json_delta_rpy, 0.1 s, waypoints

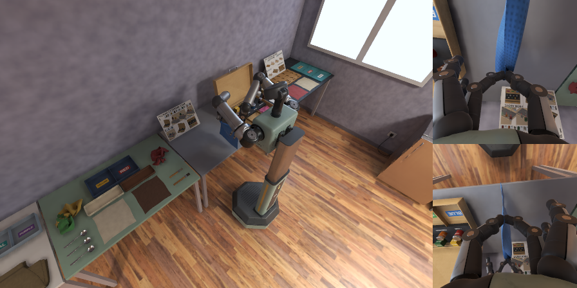R 356 17 302, 14 0 -99, -1 100 0, 0, tips 0 -8 143, 23 77 145, 0 3 144, -23 78 145. L 602 12 289, 8 1 -100, -4 100 0, 0, tips 0 8 143, 23 -77 145, 0 -5 144, -23 -77 145. Base. Camera -470 998 1618, 49 -42 -76, -66 -75 -1

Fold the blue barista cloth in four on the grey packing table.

{"right": {"position": {"x": -7.3, "y": -1.6, "z": -23.3}, "rotation": {"roll": -0.1, "pitch": 0.3, "yaw": 0.7}, "thumb": {"thumb_x": 0.0, "thumb_y": 16.9, "thumb_z": -9.1}, "index": {"index_x": 0.0, "index_y": 0.9, "index_z": -0.2}, "middle": {"middle_x": 0.0, "middle_y": -23.7, "middle_z": -14.5}, "ring": {"ring_x": 0.0, "ring_y": 0.4, "ring_z": -0.2}}, "left": {"position": {"x": -2.6, "y": -2.0, "z": -27.0}, "rotation": {"roll": -0.5, "pitch": -0.4, "yaw": 0.3}, "thumb": {"thumb_x": 0.0, "thumb_y": -15.0, "thumb_z": -8.4}, "index": {"index_x": 0.0, "index_y": 0.3, "index_z": 0.1}, "middle": {"middle_x": 0.0, "middle_y": 23.4, "middle_z": -14.1}, "ring": {"ring_x": 0.0, "ring_y": -0.4, "ring_z": -0.3}}, "base": {"forward": 0.1, "left": 0.0, "turn_left": 0.0}}
